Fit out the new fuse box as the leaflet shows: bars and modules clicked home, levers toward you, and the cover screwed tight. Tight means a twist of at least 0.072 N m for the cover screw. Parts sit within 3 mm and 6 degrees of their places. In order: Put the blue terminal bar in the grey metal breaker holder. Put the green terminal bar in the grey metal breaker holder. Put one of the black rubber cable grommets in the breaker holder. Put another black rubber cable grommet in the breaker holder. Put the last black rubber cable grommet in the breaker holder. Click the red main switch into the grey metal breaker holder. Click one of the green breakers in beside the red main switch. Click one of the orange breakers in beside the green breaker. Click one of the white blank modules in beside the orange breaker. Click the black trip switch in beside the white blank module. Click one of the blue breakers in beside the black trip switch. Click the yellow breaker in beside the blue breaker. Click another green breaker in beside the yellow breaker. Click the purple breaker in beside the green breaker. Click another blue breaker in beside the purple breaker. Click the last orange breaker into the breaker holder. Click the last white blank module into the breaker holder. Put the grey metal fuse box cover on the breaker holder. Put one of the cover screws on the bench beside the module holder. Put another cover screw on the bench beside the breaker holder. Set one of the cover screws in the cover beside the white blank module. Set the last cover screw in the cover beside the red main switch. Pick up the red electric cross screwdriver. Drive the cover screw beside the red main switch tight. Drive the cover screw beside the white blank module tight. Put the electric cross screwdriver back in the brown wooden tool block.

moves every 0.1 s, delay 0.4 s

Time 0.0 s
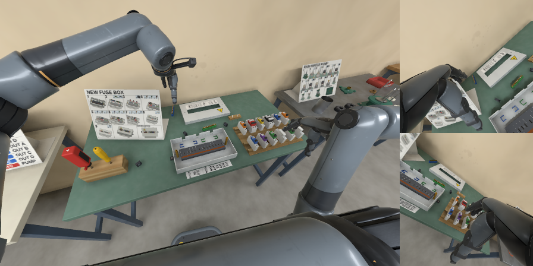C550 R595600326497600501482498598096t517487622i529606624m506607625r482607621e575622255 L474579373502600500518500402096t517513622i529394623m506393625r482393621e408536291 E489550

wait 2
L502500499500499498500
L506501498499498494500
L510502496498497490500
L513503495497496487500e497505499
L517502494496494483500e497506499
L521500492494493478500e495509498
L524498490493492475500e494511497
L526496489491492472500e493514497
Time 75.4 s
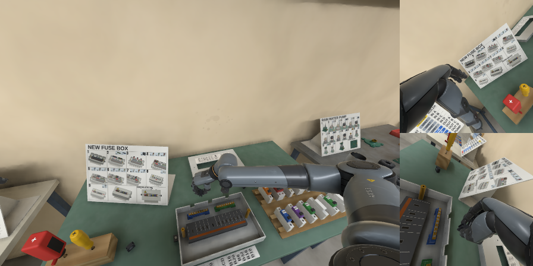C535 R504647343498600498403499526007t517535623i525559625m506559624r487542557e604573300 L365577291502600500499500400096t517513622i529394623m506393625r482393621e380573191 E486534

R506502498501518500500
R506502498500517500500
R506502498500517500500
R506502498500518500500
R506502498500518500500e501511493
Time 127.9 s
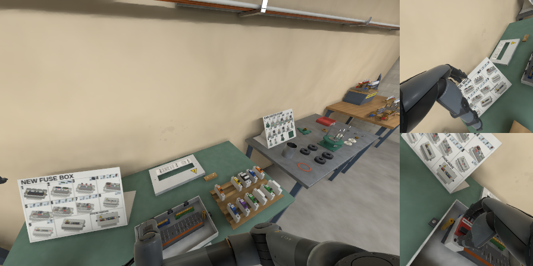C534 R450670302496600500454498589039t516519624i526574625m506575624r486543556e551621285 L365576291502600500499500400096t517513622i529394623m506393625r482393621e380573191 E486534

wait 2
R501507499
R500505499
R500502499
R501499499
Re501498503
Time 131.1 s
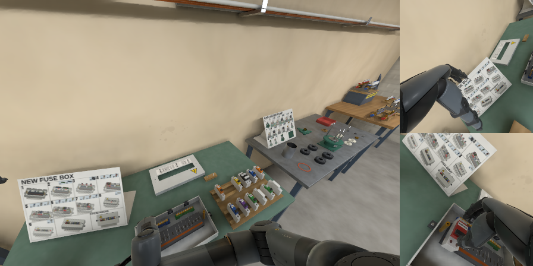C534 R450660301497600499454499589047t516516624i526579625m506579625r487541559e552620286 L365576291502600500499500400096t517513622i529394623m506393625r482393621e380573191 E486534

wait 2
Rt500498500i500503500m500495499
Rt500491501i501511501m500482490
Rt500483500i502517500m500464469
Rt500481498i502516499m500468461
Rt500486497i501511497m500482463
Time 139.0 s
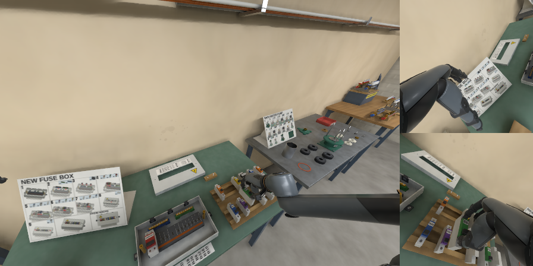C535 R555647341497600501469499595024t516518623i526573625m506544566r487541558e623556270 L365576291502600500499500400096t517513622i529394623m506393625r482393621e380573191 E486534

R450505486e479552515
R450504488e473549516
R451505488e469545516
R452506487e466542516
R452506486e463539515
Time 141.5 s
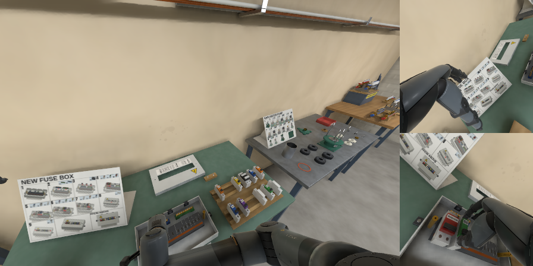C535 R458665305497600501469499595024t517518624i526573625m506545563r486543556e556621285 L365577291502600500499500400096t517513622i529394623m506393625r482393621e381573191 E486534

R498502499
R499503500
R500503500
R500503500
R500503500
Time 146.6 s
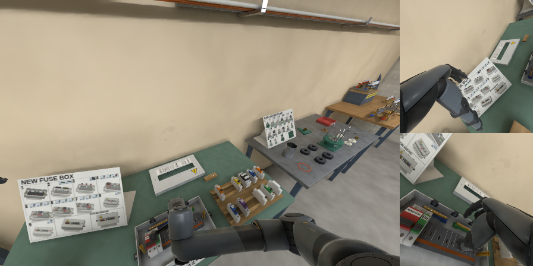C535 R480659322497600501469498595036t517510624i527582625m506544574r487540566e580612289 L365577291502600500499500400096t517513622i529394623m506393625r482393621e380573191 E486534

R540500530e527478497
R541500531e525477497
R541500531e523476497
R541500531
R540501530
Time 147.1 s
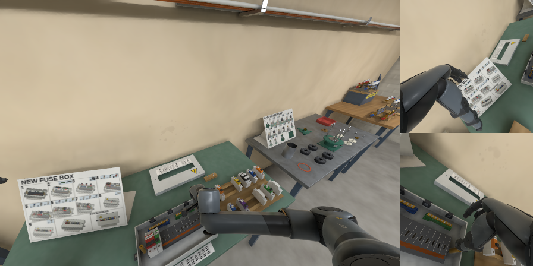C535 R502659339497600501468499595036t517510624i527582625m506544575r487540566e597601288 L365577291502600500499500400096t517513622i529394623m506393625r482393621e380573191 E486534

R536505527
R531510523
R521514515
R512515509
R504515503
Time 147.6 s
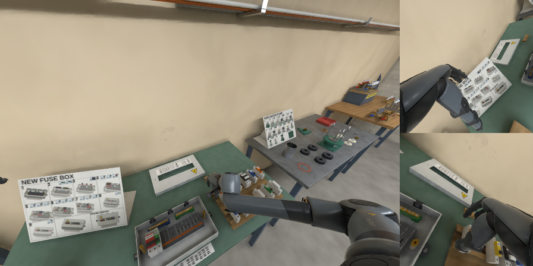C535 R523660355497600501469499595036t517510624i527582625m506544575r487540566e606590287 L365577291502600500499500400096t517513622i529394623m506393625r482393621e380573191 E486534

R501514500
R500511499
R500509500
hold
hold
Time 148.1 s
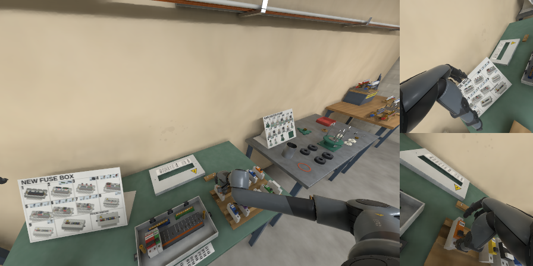C535 R531667361497600500469499595036t517510624i527582625m506544575r487540566e606592286 L365577291502600500499500400096t517513622i529394623m506393625r482393621e380573191 E486534

hold
Rt500504500i500495500
hold
Rt500504500
Rt500503500i500495500
Rt500503500i500495500
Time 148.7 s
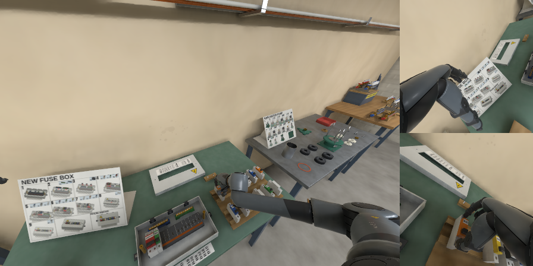C535 R531670361497600501469498595036t517510624i527582625m506544575r487540566e605593285 L365577291502600500499500400096t517513622i529394623m506393625r482393621e381573191 E486534

Rt500503500i500495500
Rt500504500i500494500
Rt500502499i500496499
R500501499t501510498i499488497m500500498r500500498
Rt502519497i499482495m500500497r500500497
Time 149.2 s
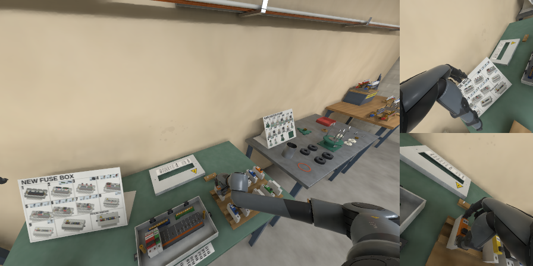C535 R531670361497600501469498595027t517516624i526575625m506544575r487540566e605593285 L365577291502600500499500400096t517513622i529394623m506393625r482393621e381573191 E486534

Rt502522496i499480495
R500500500t502522496i498480495m500500497r500500497
Rm500500497r500500497
Rt504521496m500500497
Ri498479494m500500497r500500497
R500497500
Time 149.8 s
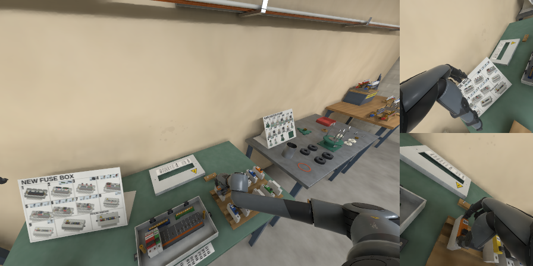C534 R531670361497600501469498595024t515518623i526572625m506544571r487540563e605594285 L365577291502600500499500400096t517513622i529394623m506393625r482393621e380573191 E486534

R500492500m500500497r500501497
R500483501e506488504
R500472500m500500497r500501498e508482505
R498466497e509481503
R493465492e507483502
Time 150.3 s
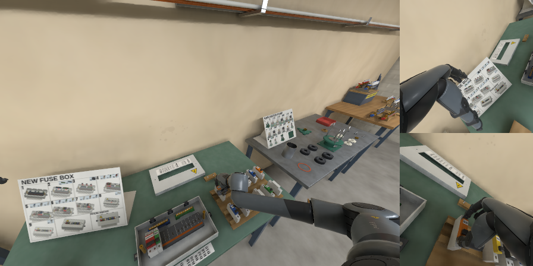C535 R531669361497600501469499595024t515518623i526572625m506544567r487540559e606593285 L365577291502600500499500400096t517513622i529394623m506393625r482393621e380573191 E486534

R484474484t505522496m500501499r500501499e503492502
R473487475e496506501
R467497470e491516501
R465500468e488519502
R466500468
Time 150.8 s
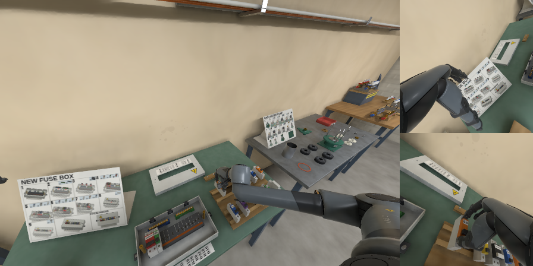C534 R528653358497600501469498595024t515518623i526572625m506544564r487542557e609585287 L365576291502600500499500400096t517513622i529394623m506393625r482393621e380573191 E486534

R465500468
R464503468
R462505470
R461507471e471525505
R460508471e469523505
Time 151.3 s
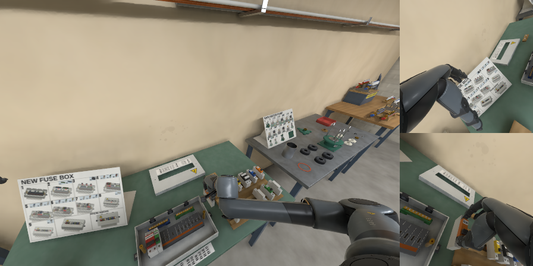C535 R510653341498600501469498595024t516518623i526572625m506545564r486542556e603595288 L365577291502600500499500400096t517513622i529394623m506393625r482393621e380573191 E486534

R461508472
R462508472
R462508472
R462508472e464517499
R463508475e464514499
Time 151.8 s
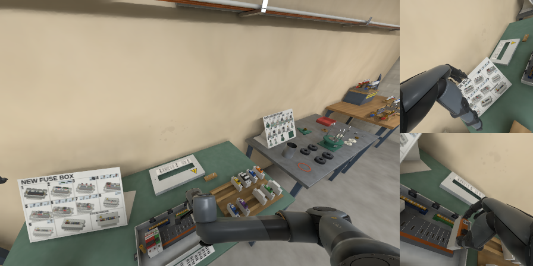C535 R490656325498600501469499595024t516518623i526572625m506545564r486542556e587608289 L365576291502600500499500400096t517513622i529394623m506393625r482393621e381573191 E486534

R464509478e465512497
R469509483e470510496
R478509488e478506497
R487508493
R493505496
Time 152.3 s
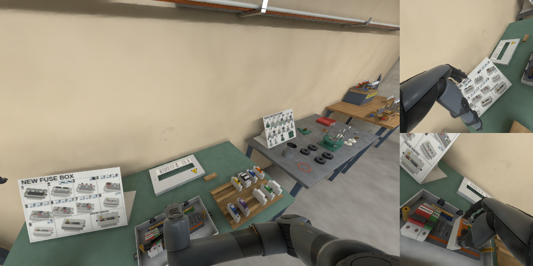C535 R470661311498600501469498595024t516518623i526572625m506545564r486542556e567618288 L365577291502600500499500400096t517513622i529394623m506393625r482393621e381573191 E486534

R496503498500500501500
hold
hold
hold
R500500500500501500500
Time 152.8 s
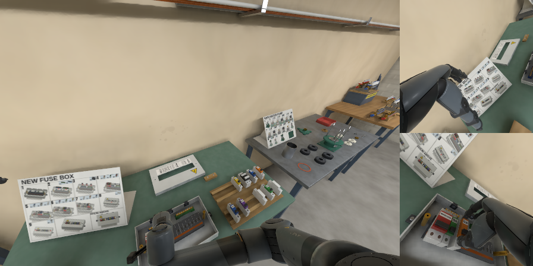C535 R462665307497600501469498595024t516518623i526572625m506545564r486542556e560620287 L365577291502600500499500400096t517513622i529394623m506393625r482393621e380573191 E486534

R499501500
R498503499
R498503499500501501500
R499504499
R500504500
R500503500
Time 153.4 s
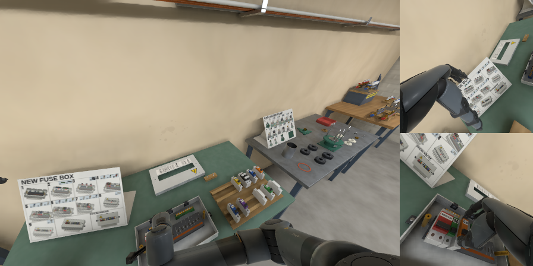C535 R461666307497600501470498595024t516518623i526572625m506545564r486542556e559620286 L365577291502600500499500400096t517513622i529394623m506393625r482393621e380573191 E486534

R500502500
R500502500
hold
hold
hold
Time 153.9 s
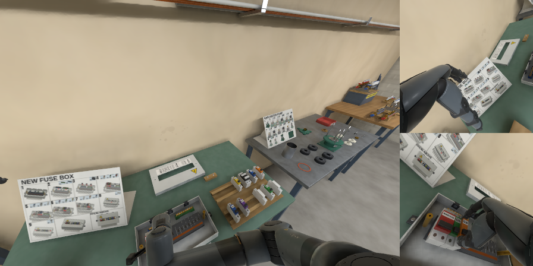C535 R461668307496600501471498596024t516518623i526572625m506545564r486542556e559620286 L365577291502600500499500400096t517513622i529394623m506393625r482393621e380573191 E486534

R500501500t505522495r500501500
R500502500
R500503500
R500504500
R500504499
R500503499
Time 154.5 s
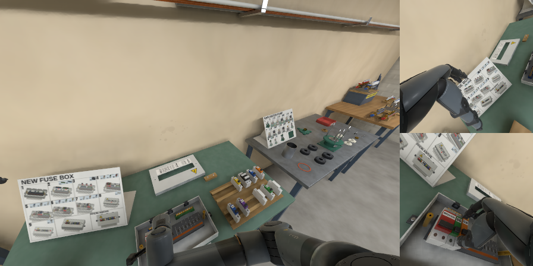C535 R461669307496600501471498596024t516518623i526572625m506545564r486543556e559621285 L365577291502600500499500400096t517513622i529394623m506393625r482393621e380573191 E486534

R500504500
R500505500
R500506499
R500507499
hold
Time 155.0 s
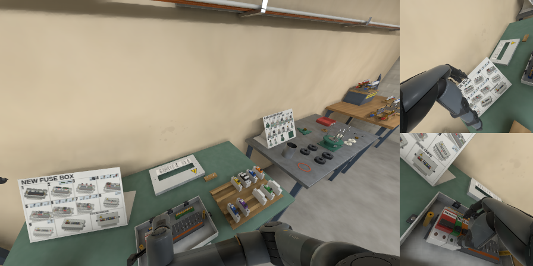C534 R461670307496600501471498596024t516518623i526572625m506545564r486543556e559621285 L365577291502600500499500400096t517513622i529394623m506393625r482393621e380573191 E486534

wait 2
R500506500t505516497i498484496
R500505499t505513498i499487497
R500503499t505510499i499490498
R500502499t505509499i499492498
R500500499t504507500i499492499
R500499499t504507500i499493499
R499497499t503506500i499494499m500500501r500499501
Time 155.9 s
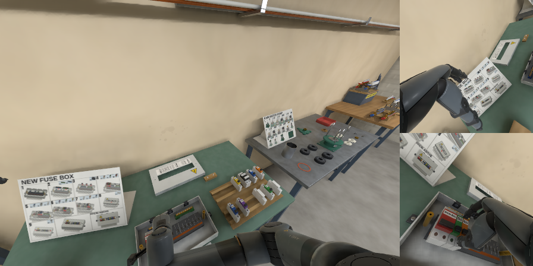C534 R461670307496600501471498596025t517517623i526572625m506545564r486543556e559621285 L365577291502600500499500400096t517513622i529394623m506393625r482393621e380573191 E486534

R499496499t502505500m500500502r500499502
R499495500m500500503
R499495500i499494499r500499502
R500496499500500500500t502505499r500499502
Ri499495499m500499501
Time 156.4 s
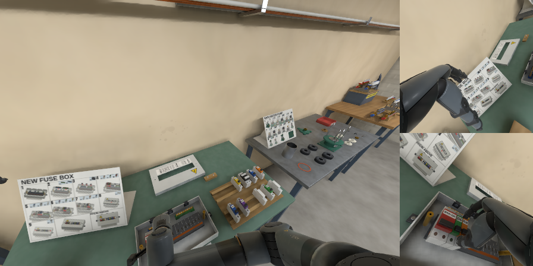C535 R461669307497600501470498596026t517517624i526574625m506545564r486542557e559621285 L365577291502600500499500400096t517513622i529394623m506393625r482393621e380573191 E486534

R500498500m500499501
Rt500504499r500500501
R500499500t500503500i499496500m500500501
Rt500501500i500499500m500501500e500498504
R501498500t501500500i500501500r500500499
R501493500t500499500i500502500m500500499
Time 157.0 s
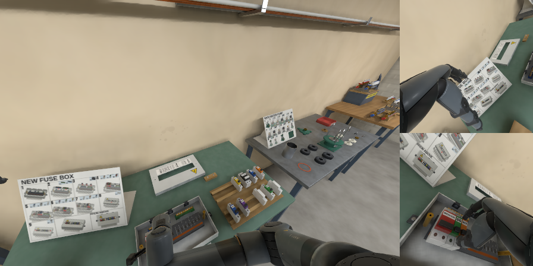C535 R461668307497600501470498595026t518516623i526574625m506544567r487541560e559621285 L365577291502600500499500400096t517513622i529394623m506393625r482393621e380573191 E486534

R502487500t500498500i500502500
R511483503500499500500t500495500i501506500m500499502r500500502
R523481508500498499500t500495500i501507500m500499505r500499504
R536487513t499496500m500500506r500499505
R545493516m500500505r500499504e543487502
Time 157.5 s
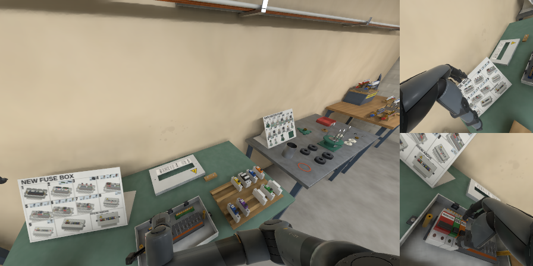C535 R461665307496600501470498595028t518515624i526575625m506544567r487541560e559620286 L365577291502600500499500400096t517513622i529394623m506393625r482393621e381573191 E486534

R548498517r500500503e547483500
R547500517m500500502r500500502e545482497
R545501517e543480494
R545500518e542476493
R547499518e541472492
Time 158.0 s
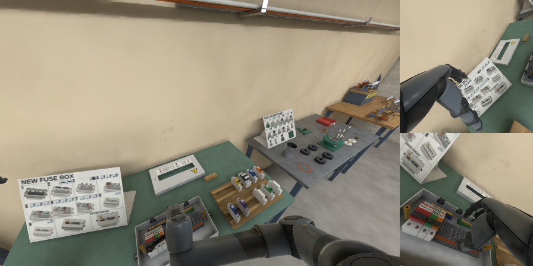C535 R480659314497600501469498595036t517510624i527582625m506543574r487540565e578614288 L365576291502600500499500400096t517513622i529394623m506393625r482393621e380573191 E486534

R549500518
R548500519
R547500518
R546500518e529463490
R546500518
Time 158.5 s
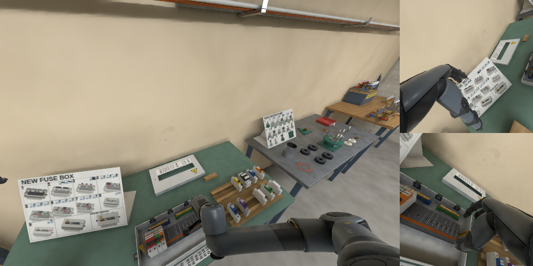C535 R505659324497600501469498595036t517510624i527582625m506544575r487540566e601601283 L365577291502600500499500400096t517513622i529394623m506393625r482393621e381573191 E486534

R547500519
R548501519
R548501518
R547501518
R547500518
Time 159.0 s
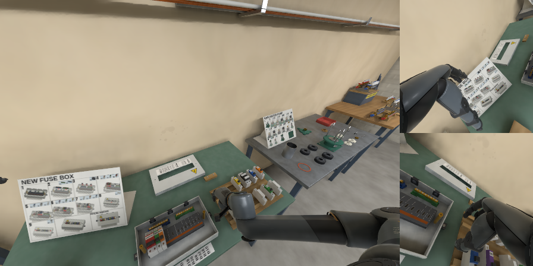C535 R530659334497600501469498595036t517510624i527582625m506544575r487540566e616582277 L365577291502600500499500400096t517513622i529394623m506393625r482393621e381573191 E486534

R548500518e506469495
R549500517
R548500517
R547500517
R545501517
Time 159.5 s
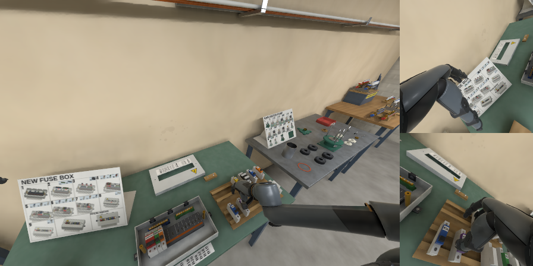C534 R556659343497600501469499595036t517510624i527582625m506544575r487540566e622564273 L365577291502600500499500400096t517513622i529394623m506393625r482393621e380573191 E486534

R540505516
R534510513
R523514509
R513515505
R505515502
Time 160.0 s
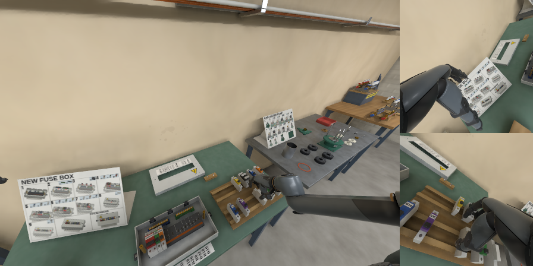C534 R580660353497600501469498595036t517510624i527582625m506544575r487540566e623557271 L365576291502600500499500400096t517513622i529394623m506393625r482393621e380573191 E486534

R501514501
R500512500
R500508500
R499505500
hold
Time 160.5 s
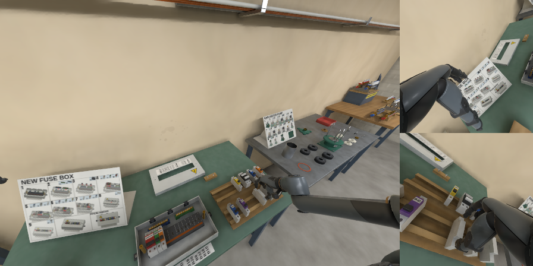C535 R587668355497600501469499595036t517510624i527582625m506544575r487540566e622563271 L365577291502600500499500400096t517513622i529394623m506393625r482393621e380573191 E486534

Rt500501500
hold
Rt500502500i500498500
Rt500504500i500496500
Rt500504500i500496500
Rt500504500i500495500
Rt500503500i500495500
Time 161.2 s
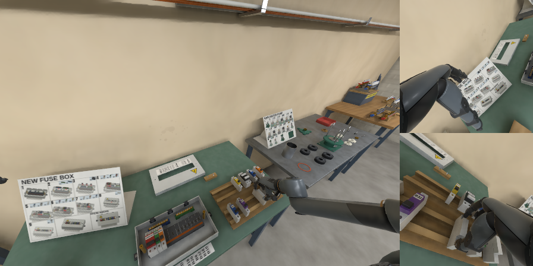C534 R587670356497600501469498595036t517511624i527582625m506544575r487540566e622566271 L365577291502600500499500400096t517513622i529394623m506393625r482393621e380573191 E486534

Rt500503500i500495500
Rt500498500i500494500
R501500500i500494500
R501495500i500494500
R500488500i499494500
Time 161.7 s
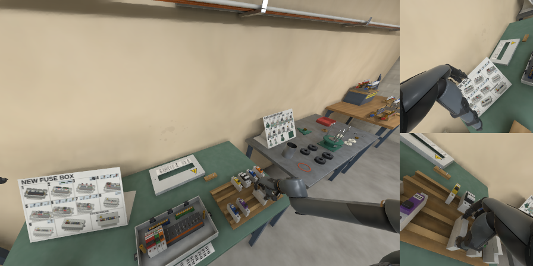C534 R587670356497600501469498595029t517515624i526577625m506544575r487540566e622566271 L365577291502600500499500400096t517513622i529394623m506393625r482393621e381573191 E486534

R500476500i499493500
R500465499t500509499i499492498m500500499
R498457499t501519498i499487496m500500497r500500497
R493457497t502526496i499481493
R480471492t503524496m500500497r500500497
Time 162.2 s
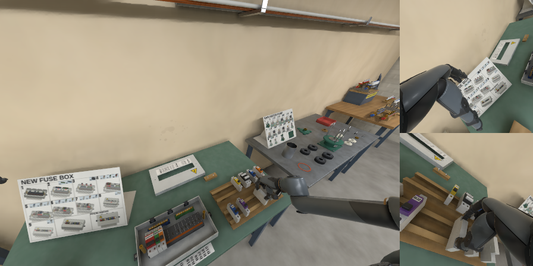C535 R587665355497600501469498595029t517511624i526570626m506544575r487540566e622561271 L365576291502600500499500400096t517513622i529394623m506393625r482393621e380573191 E486534

R467487485t504524496i498478493m500500497r500500497
R459497481m500500497r500500497
R456499481m500500497r500500497
R454500481
R453500480m500500497r500501497e500518506
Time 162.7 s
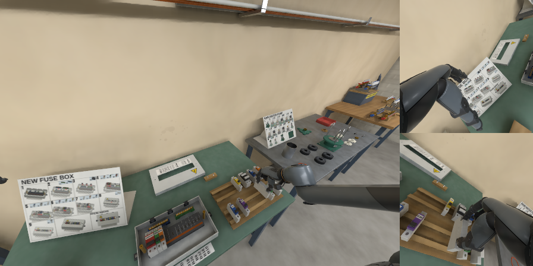C534 R579648352497600501469498595025t515515623i526569625m506544571r487540563e622545270 L365577291502600500499500400096t517513622i529394623m506393625r482393621e381573191 E486534

R454500480e499521508
R455500481t505523496m500500497r500501498
R455501481
R454502482m500501498r500501499
R453503485
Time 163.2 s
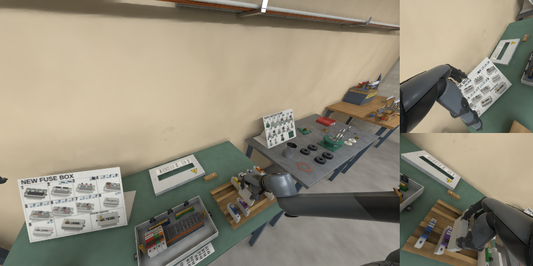C535 R555647341497600501469498595025t515515623i526569625m506544566r487541558e622552272 L365576291502600500499500400096t517513622i529394623m506393625r482393621e380573191 E486534

R451504487
R451506488e478548518
R452507488e473545519
R452507488e469543518
R452507488e466541516
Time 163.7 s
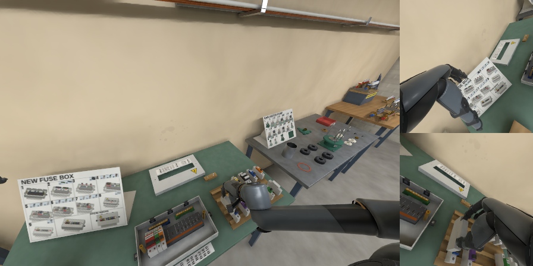C534 R530649333497600501469498595026t515515624i526569625m506545564r487542557e618575279 L365576291502600500499500400096t517513622i529394623m506393625r482393621e380573191 E486534

R454508486t505524496r500501499e464537514
R455510484e462534511
R456511483e461530508
R457511482e460527506
R457511481e459524505
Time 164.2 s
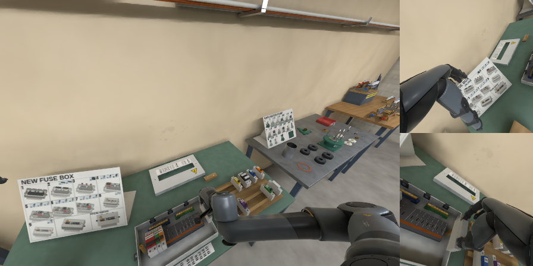C535 R504653326497600501469499595026t515515624i526569625m506545564r486542557e601598288 L365576291502600500499500400096t517513622i529394623m506393625r482393621e380573191 E486534

R457512481e459521503
R459512482
R462511483
R470510487
R480509491
